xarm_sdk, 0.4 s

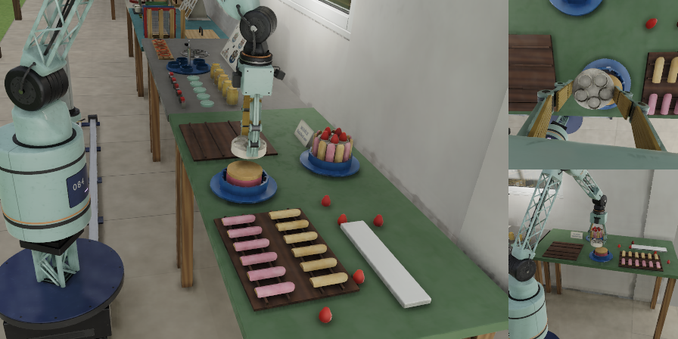R 726 -12 132, -1 1 -100, 39 -92 -1, 101. Base. Camera 1003 -1291 743, -17 86 -47, 97 23 7
arm.set_servo_cartesian([725.9, -12.0, 132.0, -179.4, 0.4, 23.1])
arm.set_gripper_position(489)
base.move(0.0, 0.0, 0.0)

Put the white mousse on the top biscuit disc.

arm.set_servo_cartesian([725.8, -53.6, 128.5, -179.9, 0.0, 21.7])
arm.set_gripper_position(479)
